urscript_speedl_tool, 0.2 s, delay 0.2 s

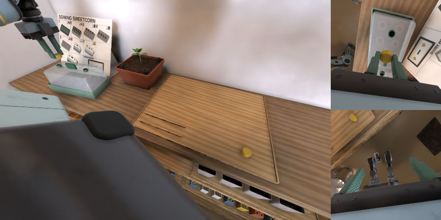R 238 136 -38, 0 100 0, 70 0 -72, 110. L -486 224 544, 1 100 0, 29 0 96, 28. Base. Head 46 48. Camera 407, 0 74 67, 100 0 0

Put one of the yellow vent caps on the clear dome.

speedl(in_tool([0.000, 0.000, 0.000, 0.00, 0.00, 0.00]), a=5) # right
rq_move(0) # right
speedl(in_tool([0.069, 0.011, 0.034, 0.01, 0.02, -0.04]), a=5) # left
rq_move(255) # left
set_base([0.000, 0.000, 0.00])
set_head([0.00, 0.00])
